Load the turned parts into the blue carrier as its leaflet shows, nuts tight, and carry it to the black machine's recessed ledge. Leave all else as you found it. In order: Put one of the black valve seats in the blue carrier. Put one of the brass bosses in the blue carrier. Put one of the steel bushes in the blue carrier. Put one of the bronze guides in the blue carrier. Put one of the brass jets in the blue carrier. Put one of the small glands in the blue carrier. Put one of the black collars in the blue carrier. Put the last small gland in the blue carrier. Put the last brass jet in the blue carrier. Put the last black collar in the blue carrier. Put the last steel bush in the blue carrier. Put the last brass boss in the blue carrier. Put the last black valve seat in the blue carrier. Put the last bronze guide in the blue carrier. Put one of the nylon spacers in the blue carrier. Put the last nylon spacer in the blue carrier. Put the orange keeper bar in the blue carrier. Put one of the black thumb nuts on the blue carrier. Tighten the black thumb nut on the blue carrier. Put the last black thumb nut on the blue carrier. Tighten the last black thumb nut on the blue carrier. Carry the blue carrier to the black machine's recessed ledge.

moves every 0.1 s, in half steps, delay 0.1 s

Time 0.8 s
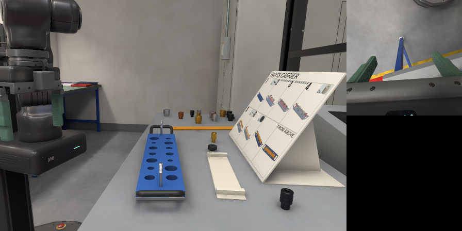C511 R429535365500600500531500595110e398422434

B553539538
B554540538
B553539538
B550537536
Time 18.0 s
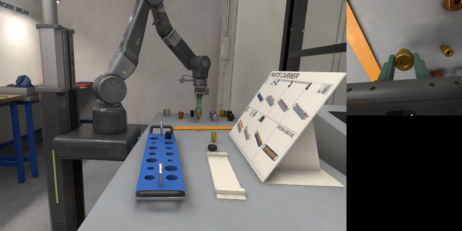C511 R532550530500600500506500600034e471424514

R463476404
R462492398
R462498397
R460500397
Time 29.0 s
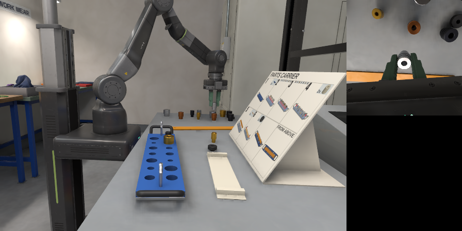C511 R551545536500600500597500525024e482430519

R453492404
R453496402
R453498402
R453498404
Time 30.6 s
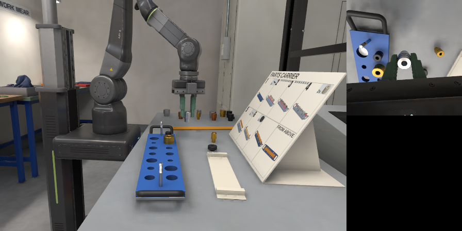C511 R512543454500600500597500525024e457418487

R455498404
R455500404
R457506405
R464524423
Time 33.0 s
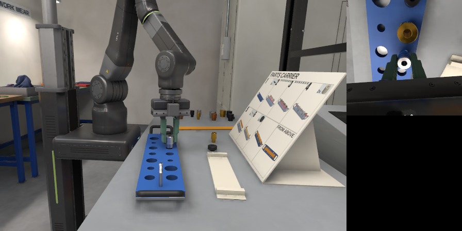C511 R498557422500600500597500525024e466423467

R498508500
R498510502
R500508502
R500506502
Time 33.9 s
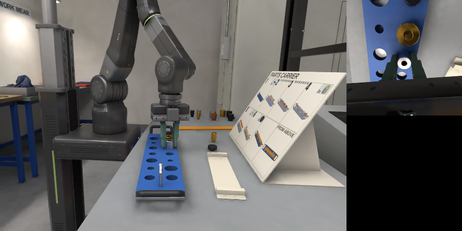C511 R498560422500600499597500525024e469425465

hold
R500498502500500500500
hold
hold
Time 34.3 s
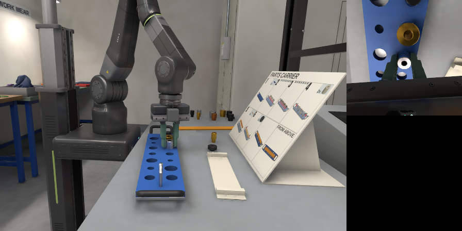C511 R498560422500600500597500525033e469425465

R498500502
R498486502
R498460502
R501436518500498500500
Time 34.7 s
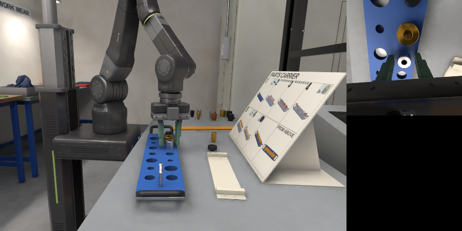C511 R498558422500600500597500525039e468424466

R505426544500492500500
R507438572500488500500
R508466594500486500500
R510488608500486500500
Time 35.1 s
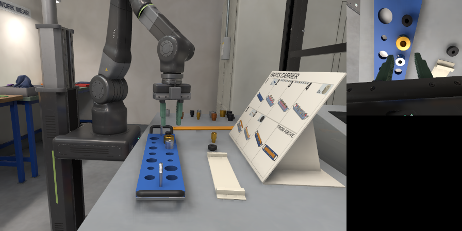C511 R499545431500600500596500529039e457418477

R511498612500486500500
R511500612502484500500
R511502612502484500500
R511502612502484500500
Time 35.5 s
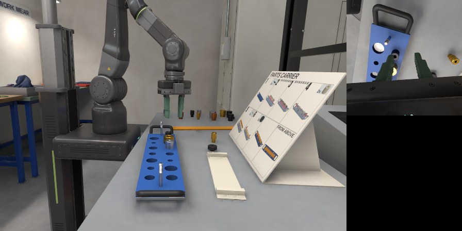C511 R501544457500600499591500541039e449416488

R513500611502484500500
R513500611502486500500
R511500612502486500500
R513500611502484500500
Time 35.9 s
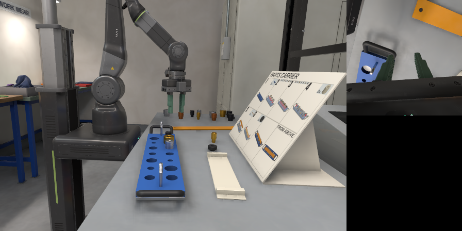C511 R504544481500600499586501551039e445415493

R513500611502484500500
R513502611502484500500
R513500611502484500500
R513500611502484500500
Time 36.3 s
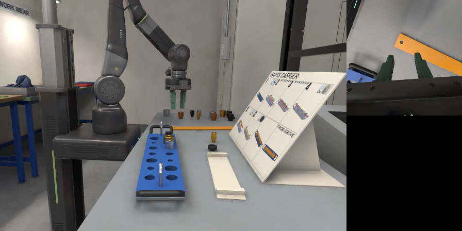C511 R506544505500600499579501561039e445416497

R513500611502486500500
R513502611502486502500
R513502611504484501500
R513502611502484500500
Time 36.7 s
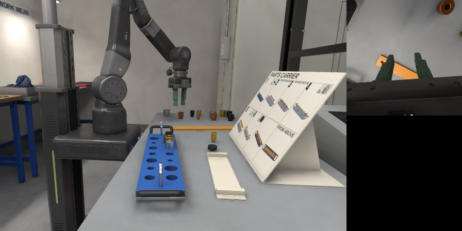C511 R508544528500600499572501569039e450417505

R513500611502484500500
R512508603502486500500
R509526586502488500500
R507538560502490500500
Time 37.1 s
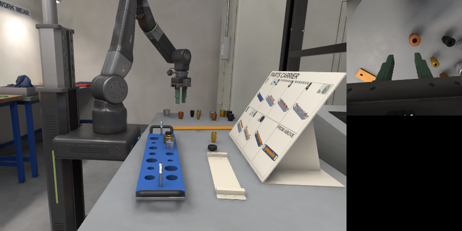C511 R511545551500600499564501577039e455420516

R505540532502494500500
R501532510
hold
hold
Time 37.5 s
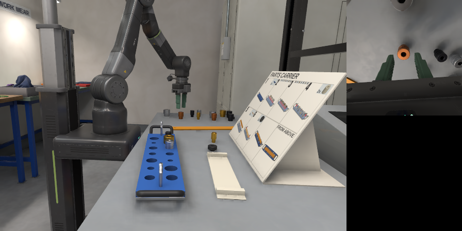C511 R512553557500600499561501579039e461423525

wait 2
R500500498
R499500496
R499500496
hold
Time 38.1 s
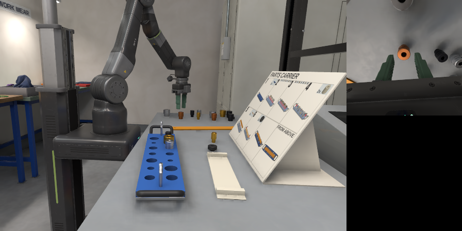C511 R512553557500600500561500579039e461424525

hold
R500522498
R499542496
R500544498
R500534498
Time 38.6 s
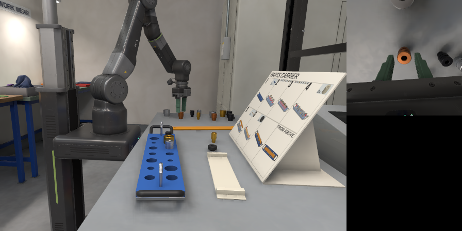C511 R512558557500600500561500579039e464425527

R500520498
hold
hold
hold
R498498498500500500460
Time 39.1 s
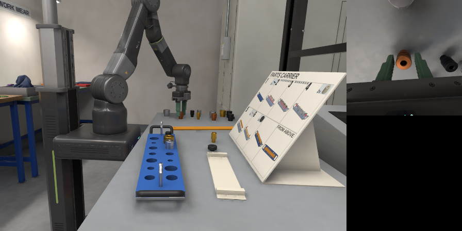C511 R512562557500600500561500579039e467427531

hold
hold
hold
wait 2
R500486498
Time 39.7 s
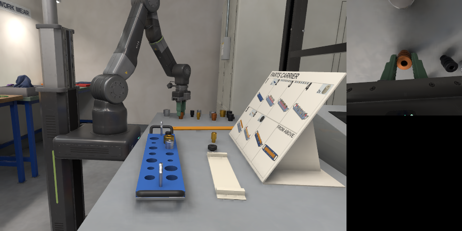C511 R512562557500600499561500579027e467427531

R500462498
R498436488
R496418472
R494424446
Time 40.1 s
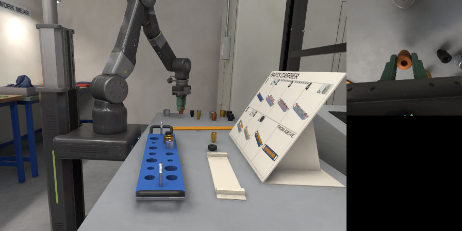C511 R512553555500600500561500579027e462424525

R492450418
R489476401
R490490396
R490498394
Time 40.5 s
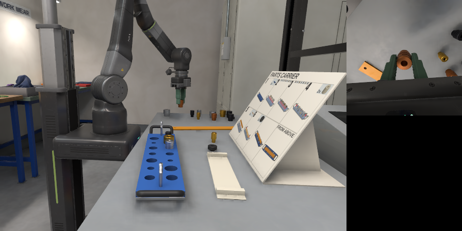C511 R510544538500600500561500579027e453418511

R490500392
R488500393
R488500393500498500500
R490500392
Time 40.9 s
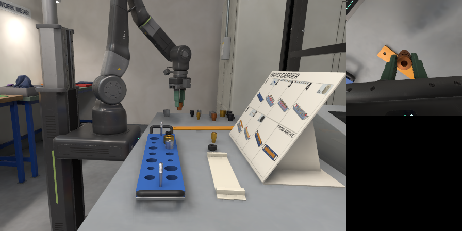C511 R508544515500600500561500579027e448416501

R490500392498500500500
R490498392
R490498392
R490500392
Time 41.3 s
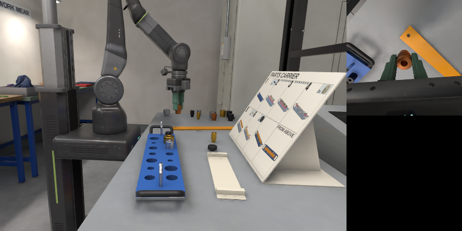C511 R506543495500600501561499580027e445415496

R490500392
R490500392
R490500392
R490500392
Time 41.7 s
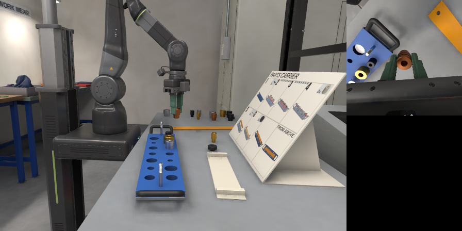C511 R503543469500600501561499579027e446416492

R490500392
R492500392
R490500392
R490500392
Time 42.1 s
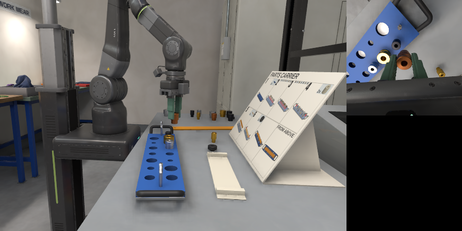C511 R501543446500600501561499580027e451417486

R490500394
R490502394
R490504394
R492518406
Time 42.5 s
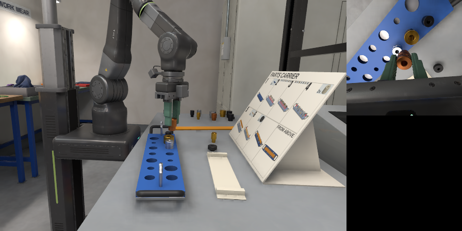C511 R499544423500600501561500580027e457419476

R493538426
R497548454
R499546478
R499532494
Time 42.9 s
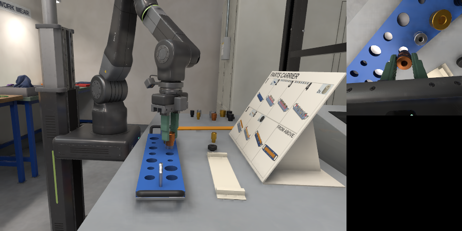C511 R498552410500600500561500580027e465424463

hold
hold
R500498502
hold
hold
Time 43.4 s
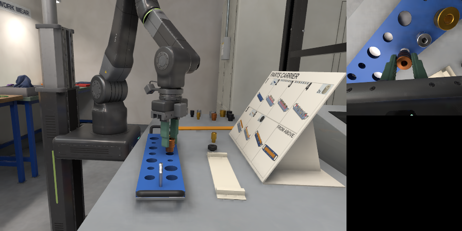C511 R498555409500600500561500580027e467425461

hold
R499498504
hold
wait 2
R498500502
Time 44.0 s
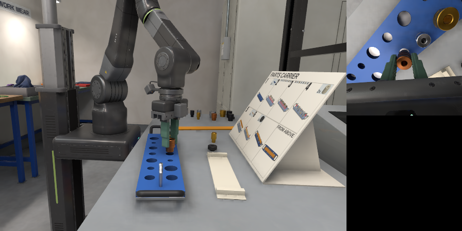C511 R498555409500600500561500580027e467425461

R498504502
R498506502
R498506502
R498508502
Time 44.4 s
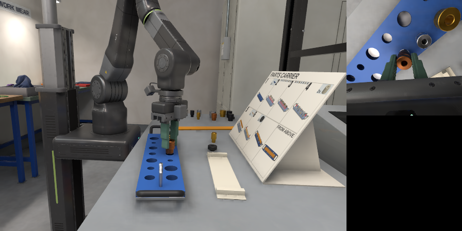C511 R498556410500600500561500580027e468426460

R498508502
R498508502
R498508502
R498508502
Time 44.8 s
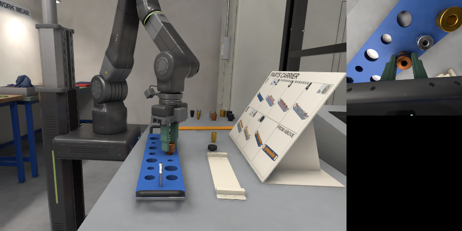C511 R498558409500600500561500580027e469426459

R498508502
hold
R498500502
hold
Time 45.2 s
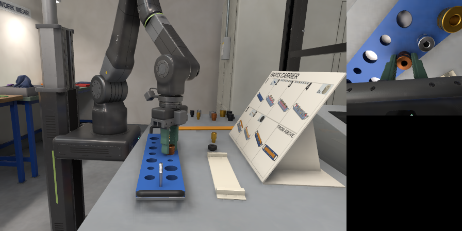C511 R498560409500600500561500580027e470427458

hold
hold
R498500502
hold
R498500502
R498500502
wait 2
R498502502500498500515
R498502502500498500509
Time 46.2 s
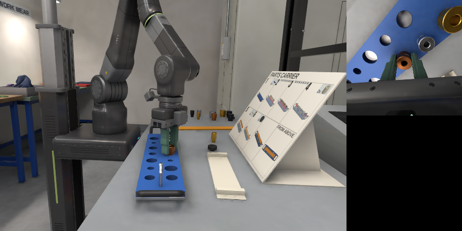C511 R498560409500600500561500580027e470427458

hold
hold
hold
hold
